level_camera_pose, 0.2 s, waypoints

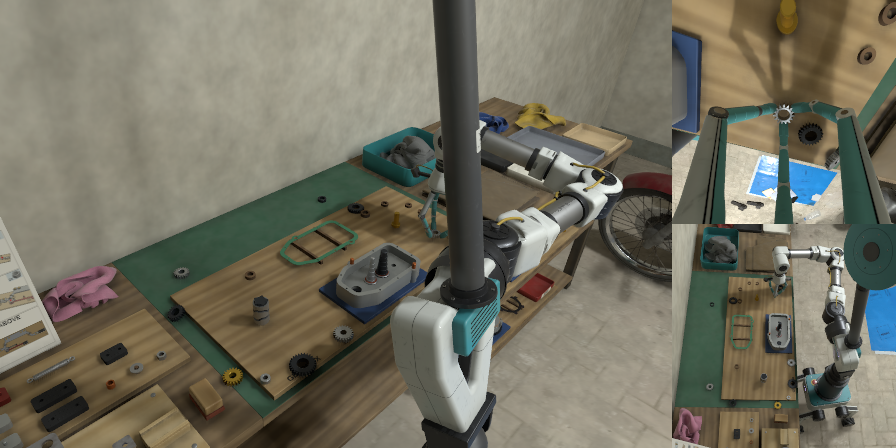R 307 831 1196, 0 100 0, 85 0 53, 25, tips 0 -18 198, 16 10 198, -16 9 199. Base. Camera 872, 2 56 83, 100 -3 0
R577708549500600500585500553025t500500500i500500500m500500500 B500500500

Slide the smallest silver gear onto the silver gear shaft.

R572706544500600500585500553010t500518494i481485492m521483490 B500499500
